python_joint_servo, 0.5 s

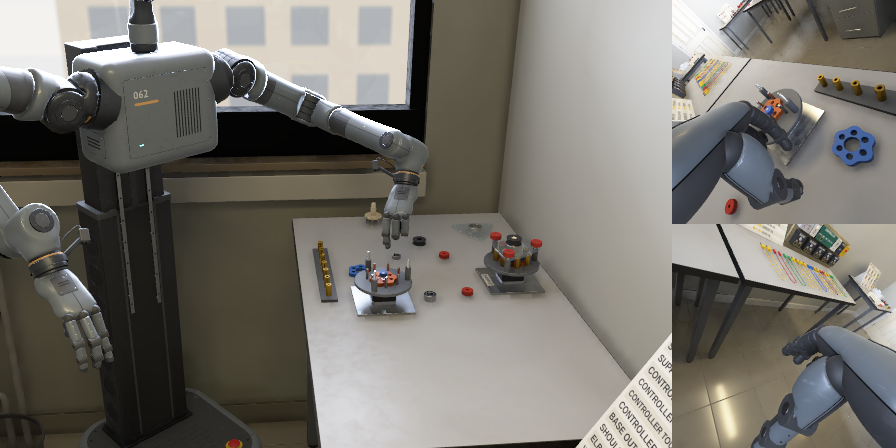R joints -10 116 -38 124 6 -14 102, 443 -405 158, 0 0 -100, 100 0 0, 96, tips 17 -13 122, 29 106 123, 6 107 125, -18 107 121. L joints -10 63 2 104 92 -67 -60, 446 417 101, 1 2 -100, -49 87 1, 22, tips 17 -20 124, 26 -72 125, 6 -44 75, -13 -40 66. Torso joints 739. Base. Camera 1541 -894 883, -64 65 -40, 71 71 1
right.servo_j([-0.170, 2.032, -0.669, 2.166, 0.109, -0.252, 1.786])
right.gripper.move(0.096)
right.move_thumb(0.017, -0.013, 0.122)
right.move_index(0.029, 0.106, 0.123)
right.move_middle(0.006, 0.107, 0.125)
right.move_ring(-0.018, 0.107, 0.121)
left.servo_j([-0.177, 1.101, 0.037, 1.810, 1.613, -1.166, -1.041])
left.gripper.move(0.022)
left.move_thumb(0.017, -0.020, 0.124)
left.move_index(0.026, -0.072, 0.125)
left.move_middle(0.006, -0.044, 0.075)
left.move_ring(-0.013, -0.040, 0.066)
torso.move(0.739)
base.move(0.000, 0.000, 0.000)

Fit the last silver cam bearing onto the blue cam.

right.servo_j([-0.172, 2.031, -0.664, 2.167, 0.115, -0.254, 1.780])
right.move_index(0.029, 0.106, 0.124)
left.servo_j([-0.403, 1.041, 0.184, 1.761, 1.569, -1.004, -0.953])
left.gripper.move(0.021)
left.move_index(0.026, -0.073, 0.125)
